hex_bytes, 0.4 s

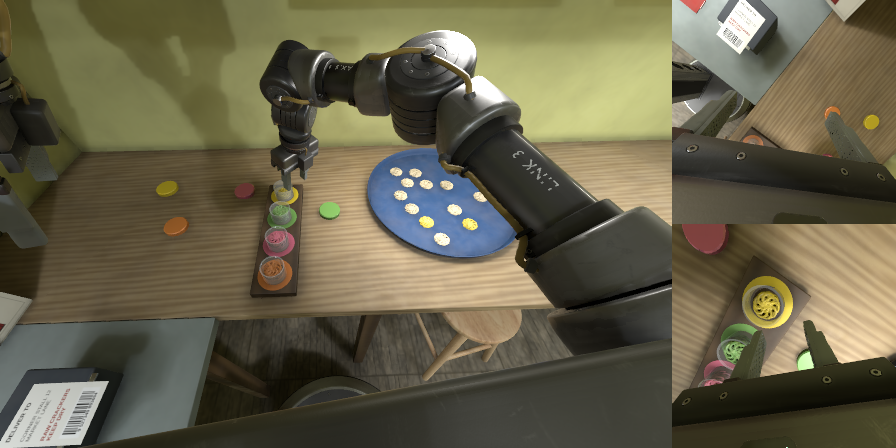R -107 458 513, -13 98 12, 67 0 75, 48. L -352 217 208, -25 96 -15, -50 0 87, 110. Base. Head -9 52. Camera 544, 0 78 62, 100 0 0

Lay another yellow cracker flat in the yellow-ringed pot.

40CA65743800800800916800800800800800800000800800800800800
